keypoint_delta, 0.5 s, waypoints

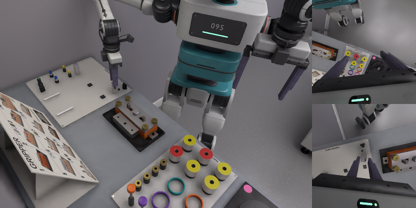R -141 682 819, 0 100 0, 38 0 -92, 32. L 349 439 526, 0 100 0, 96 0 -29, 128. Base. Camera 1613, 5 71 71, 100 -8 0

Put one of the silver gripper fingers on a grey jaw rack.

R499526500501500500500499499 L500500500 B500500500
